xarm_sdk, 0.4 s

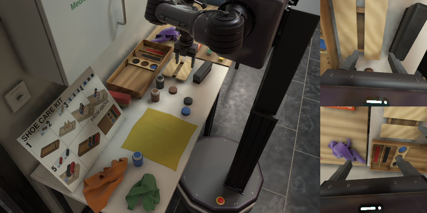R 464 -280 973, 25 7 -97, -29 96 0, 110. L 347 -128 852, -1 0 -100, -99 -11 1, 73. Base. Camera -113 927 1781, 34 -58 -74, -87 -50 0
right.set_servo_cartesian([463.7, -280.3, 972.8, 180.0, 15.0, -163.2])
right.set_gripper_position(850)
left.set_servo_cartesian([347.1, -128.1, 852.0, 179.5, 0.0, -83.9])
left.set_gripper_position(565)
base.move(0.0, 0.0, 0.0)

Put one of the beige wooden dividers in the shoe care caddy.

right.set_servo_cartesian([463.4, -279.7, 972.9, 180.0, 15.0, -163.2])
left.set_servo_cartesian([349.1, -129.5, 808.4, 179.7, -0.1, -83.8])
left.set_gripper_position(518)
base.move(-0.3, 0.2, 0.0)
